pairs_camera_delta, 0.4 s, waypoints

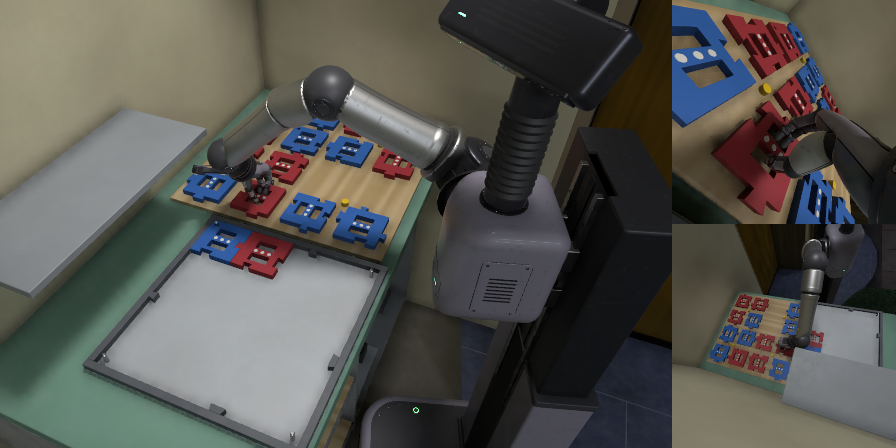R -182 -71 1241, 9 75 66, 38 -64 67, 20, tips 13 23 104, 20 55 105, 5 55 105, -8 34 55. Base. Camera 1655, 0 -73 -69

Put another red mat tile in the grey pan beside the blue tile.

position x=+0 y=+4 z=+3 grip=+1 thumb thumb_x=+0 thumb_y=+0 thumb_z=+0 index index_x=-1 index_y=+0 index_z=+0 middle middle_x=+1 middle_y=+1 middle_z=+0 ring ring_x=+0 ring_y=+0 ring_z=+0
